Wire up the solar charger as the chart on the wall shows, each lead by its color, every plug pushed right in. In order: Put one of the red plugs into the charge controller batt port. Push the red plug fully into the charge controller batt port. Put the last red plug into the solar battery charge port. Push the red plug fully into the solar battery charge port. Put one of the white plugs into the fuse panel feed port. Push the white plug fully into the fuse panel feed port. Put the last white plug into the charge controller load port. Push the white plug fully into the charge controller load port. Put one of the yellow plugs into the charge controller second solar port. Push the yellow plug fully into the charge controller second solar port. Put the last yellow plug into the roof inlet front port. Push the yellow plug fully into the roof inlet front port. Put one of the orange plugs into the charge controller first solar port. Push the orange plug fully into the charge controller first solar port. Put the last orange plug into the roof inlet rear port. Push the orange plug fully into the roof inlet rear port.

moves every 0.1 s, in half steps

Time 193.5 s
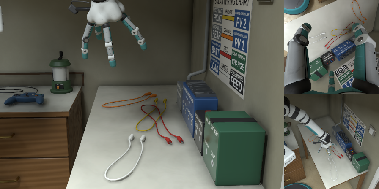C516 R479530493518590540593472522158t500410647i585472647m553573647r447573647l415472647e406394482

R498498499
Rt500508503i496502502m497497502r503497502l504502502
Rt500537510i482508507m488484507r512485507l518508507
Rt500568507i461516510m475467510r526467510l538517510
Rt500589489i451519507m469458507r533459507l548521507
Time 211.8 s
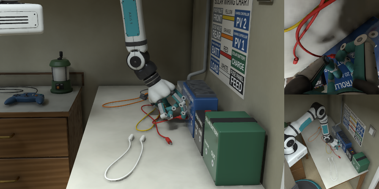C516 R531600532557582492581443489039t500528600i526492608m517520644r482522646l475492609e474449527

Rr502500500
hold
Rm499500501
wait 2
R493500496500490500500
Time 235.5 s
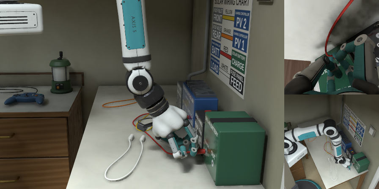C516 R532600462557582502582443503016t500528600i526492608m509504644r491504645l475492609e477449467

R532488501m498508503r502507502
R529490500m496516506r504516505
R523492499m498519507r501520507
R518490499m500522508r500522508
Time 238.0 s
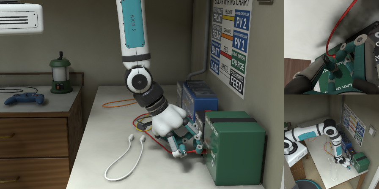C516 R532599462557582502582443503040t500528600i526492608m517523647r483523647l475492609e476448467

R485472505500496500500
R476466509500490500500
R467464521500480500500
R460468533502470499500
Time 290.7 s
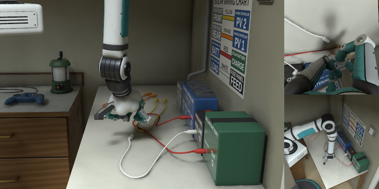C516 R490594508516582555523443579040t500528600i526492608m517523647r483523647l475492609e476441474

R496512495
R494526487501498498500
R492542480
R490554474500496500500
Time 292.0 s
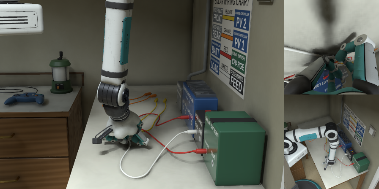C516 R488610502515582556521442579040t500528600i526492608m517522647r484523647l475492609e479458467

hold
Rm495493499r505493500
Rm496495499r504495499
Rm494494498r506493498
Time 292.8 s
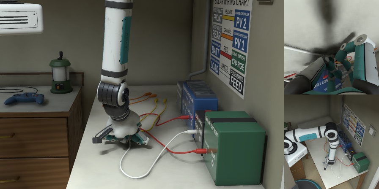C516 R488610502515581556521442579027t500528600i526492608m512514647r488514648l475492609e479457467

Rm488495493r510495494
hold
hold
R498494499
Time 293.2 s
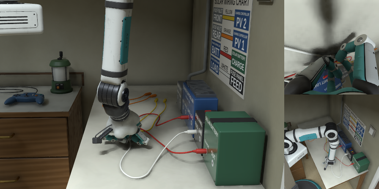C516 R488610502515582556521442579026t500528600i526492608m511512646r487514647l475492609e479457467

R498486499
R501468502500504500500
R506452505500510500500
R515442508500520500500
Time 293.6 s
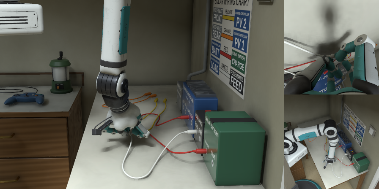C516 R489602502518582555525442578025t500528600i526492608m511511645r487512647l475492609e477451468

R524438511500530500500
R536442516500542500500
R544452520500554500500
R547464523500560500500
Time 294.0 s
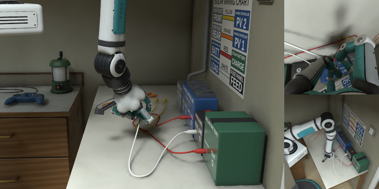C516 R498591506535582545550443565025t500528600i526492608m511511645r487512647l475492609e475439476

R552472526499564498500
R555482529499564498500
R555492529499564498500
R559500528499564498500
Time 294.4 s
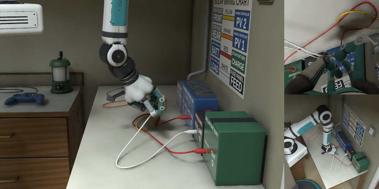C516 R511588512552582524574443535025t500528600i526492608m511511645r487512647l475492609e475435494

R562504527499560498500
R559506524500552500500
R552506520500542500500
R539504513500528500500
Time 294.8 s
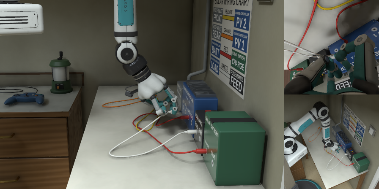C516 R523590516557582505582443507025t500528600i526492608m511511645r487512647l475492609e475437509

R526502509498516501500
R513500502
R504500499499502498500
R499498498
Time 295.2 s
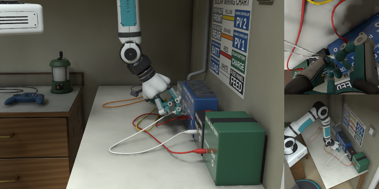C516 R526590517558582502582442503025t500528600i526492608m511511645r487512647l475492609e475438512

hold
hold
R500514500500504500500
R504530501500510500500
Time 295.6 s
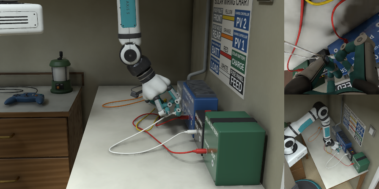C516 R526592517558582500582442501025t500528600i526492608m511511645r487512647l475492609e475440513

R509540502500514500500
R514540504502514499500
R518528503500510500500
R519510501500504500500
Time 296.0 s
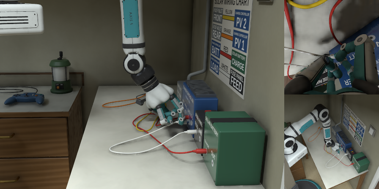C516 R530600518557582496582442494025t500528600i526492608m511511645r487512647l475492609e478448516

R518500499
R518498497
R516498499
R515496500
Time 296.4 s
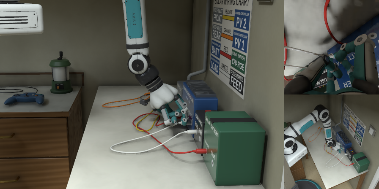C516 R533600518557582496582443494022t500528600i526492608m510508643r487509645l475492609e478449515

R508496500
R502498499
R496498499
R491498498
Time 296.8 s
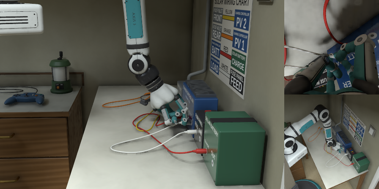C516 R533600518557582496582442494022t500528600i526492608m511508643r487510645l475492609e478449515

hold
hold
hold
Rm505506500r495506500
hold
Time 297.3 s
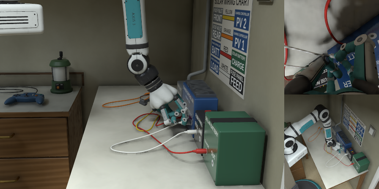C516 R532600518557582496582442494025t500528600i526492608m511510644r487512646l475492609e478449516

Rm505506500r495506499
Rm504507499r496508500
Rm503508501r499506501
Rm501506502r501503501
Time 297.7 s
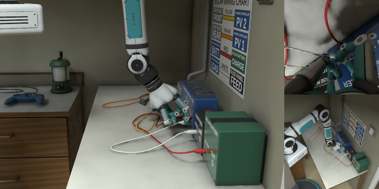C516 R532600518557582496582442494038t500528600i526492608m517519643r482520645l475492609e478448516

Rm499503503r502501501
hold
Rr502500500
Rr501500500
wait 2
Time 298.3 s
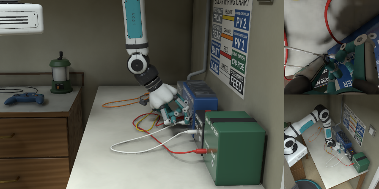C516 R532600518557582496582442494039t500528600i526492608m516522646r484522646l475492609e478449516

R482504495500488500500
R469508493500478500500
R475506495500484500500
R491500497500494500500
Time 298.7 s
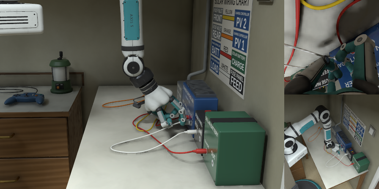C516 R528601517558582502582442503038t500528600i526492608m516522646r484522646l475492609e479449513

hold
hold
Rm495493501r505494501
hold
Rm495493500r505493500
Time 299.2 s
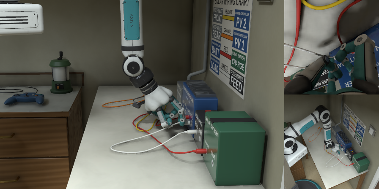C516 R528601517557582502582443503032t500528600i526492608m513518648r487518648l475492609e479449513

Rm495494500r505493500
Rm494494500r505494500
Rm494494499r505494499
Rm493494498r506494498
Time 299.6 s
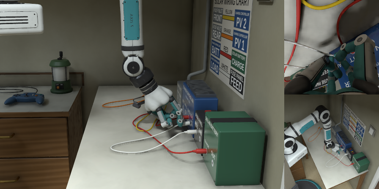C516 R528601517557582502582442503023t500528600i526492608m509512649r490512648l475492609e479449513

Rm491492496r509492496
Rm490492494r510492494
Rm491494494r511493493
R496500499m493499496r510498495
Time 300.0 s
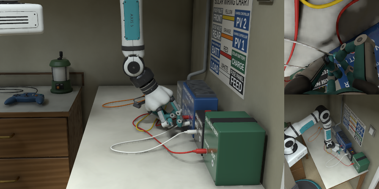C516 R528601517558582502582442503018t500528600i526492608m508509648r492508648l475492609e479449513

Rm494503498r509502496
R496500499
R506496498
R516494499
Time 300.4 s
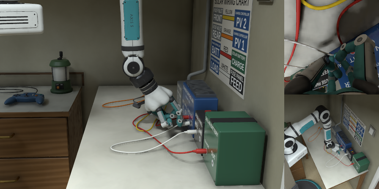C516 R528601517557582502582443503021t500528600i526492608m509511648r492510647l475492609e479449513

R523490501
R530490501m497501499r501502501
R532488501501500498500m495505500r501506503
R531488499m493513502r503513505
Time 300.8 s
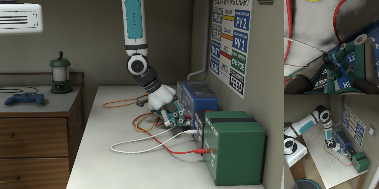C516 R531600517556583502582444503014t500528600i526492608m509502643r492501643l475492609e479448512

R527488500m497518506r502519507
R521490500m500521508r500522508
R504498499m500522508r500522508
R489504499
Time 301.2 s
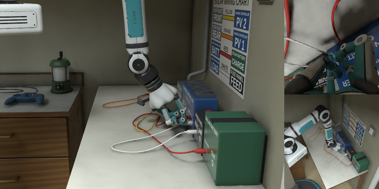C516 R531599517557582502582443503018t500528600i526492608m509507645r490506646l475492609e478448512

R492504500
R502502499
Rm497494498r505495496
Rm495489496r508491494
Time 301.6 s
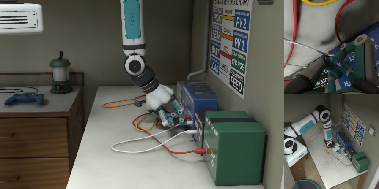C516 R529600517557582502582443503024t500528600i526492608m509513648r490513649l475492609e479448512

Rm503503499r497506499
Rm502508500r498509500
Rm499510500r500511501
Rm498512500r498515503
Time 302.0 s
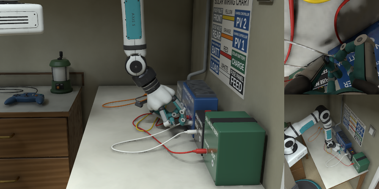C516 R530600517557582502582443503025t500528600i526492608m510513646r489513645l475492609e479448512

Rm497513500r496520506
Rm499515501r496520506
Rm502518504r497514504
Rm506507505r499491499
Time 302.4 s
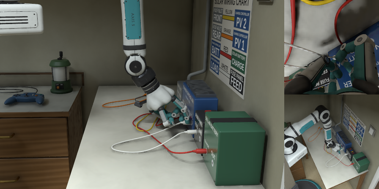C516 R530600517557582502582443503042t500528600i526492608m510521645r485533651l475492609e479448513

Rm508503504
Rr500490497
Rm502498499r500498497
Rm500499498r499501498
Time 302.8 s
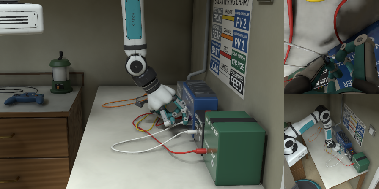C516 R530600517558582502582442503040t500528600i526492608m517523648r484522648l475492609e479448512

Rr499501498
R498496499
R496490499
R492482500500498500500r500501500
R485472507500496500500
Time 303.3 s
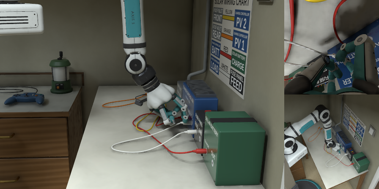C516 R530598517558582502582442503041t500528600i526492608m517523647r483523646l475492609e478447512

R477466515500494500500
R475466535500488500500
R473470556500482500500
R471478578500476500500
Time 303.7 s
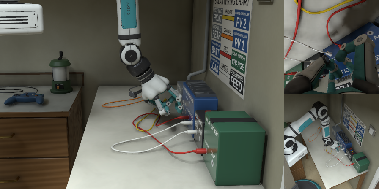C516 R525592525557582507581442510041t500528600i526492608m517523647r484523647l475492609e474440516

R471488592500470500500
R471494599500468500500
R474494602502466499500
R479494603502466501500
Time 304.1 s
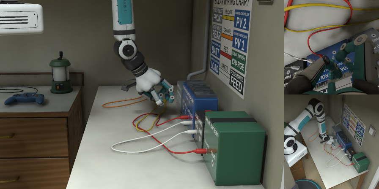C516 R519590547554582520576442529041t500528600i526492608m517523647r484523647l475492609e470438527

R484496601502466501500
R493500602500466500500
R502504602500466500500
R512508603502466499500
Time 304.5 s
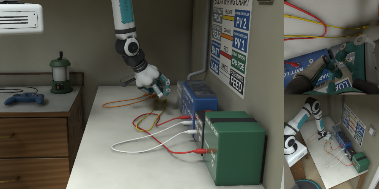C516 R517590570547582532567443547041t500528600i526492608m517523647r484523647l475492609e466440536

R518510601502466501500
R520510602501466502500
R522510600500468500500
R519508590502472499500
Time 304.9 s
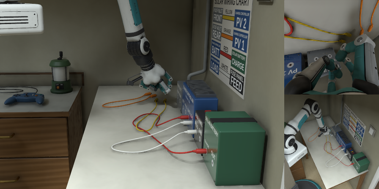C516 R521593593538582543554443562041t500528600i526492608m517523647r484523647l475492609e465448543

R517506576502476499500
R512504555500482500500
R506502534500488500500
R502498514502494501500
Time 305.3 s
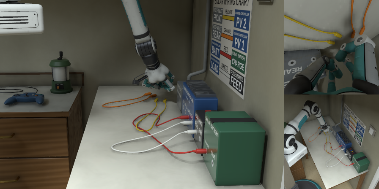C516 R523595606531582548545443569041t500528600i526492608m517523647r484523647l475492609e465454546

hold
hold
R499498498
hold
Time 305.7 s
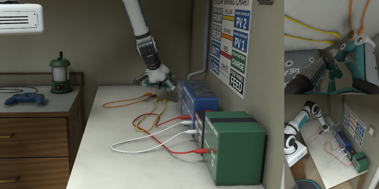C516 R524595607530582549544443569041t500528600i526492608m517523647r484523647l475492609e465454546

R498500499
R498512499
R498526499499502498500
R498542501499506498500
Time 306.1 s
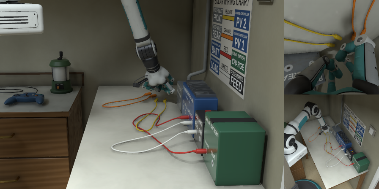C516 R523599607532582548545443569041t500528600i526492608m517523647r484523647l475492609e465457547

R498552501500508500500
R498550499
R498538499
R499524498
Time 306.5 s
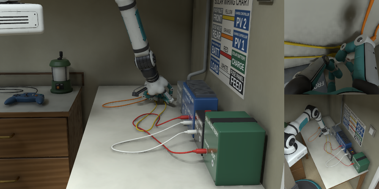C516 R523609607533582547547443567041t500528600i526492608m517523647r484523647l475492609e466466548

R499514498
hold
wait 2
R499498498
Rm495493500r505493501
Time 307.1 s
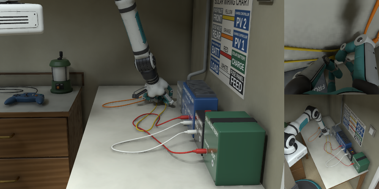C516 R523610607533582547547443567041t500528600i526492608m517523647r484523647l475492609e466468549

hold
Rm495493500r505493499
Rm494493499r505493498
Rm492492498r507490496
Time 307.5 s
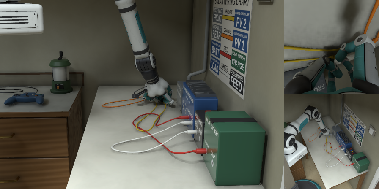C516 R523610607533582547547443567032t500528600i526492608m514517648r487517648l475492609e466468549

R497500497500502500500m490491496r509489495
Rm488491494r511489493
Rm488493493r512492493
Rm489497494r514496493
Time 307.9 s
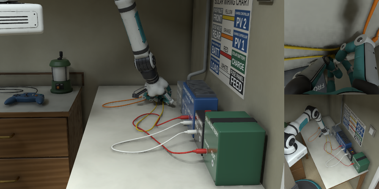C516 R524610608533582547547442567026t500528600i526492608m512513648r487511646l475492609e466468549

hold
hold
hold
hold
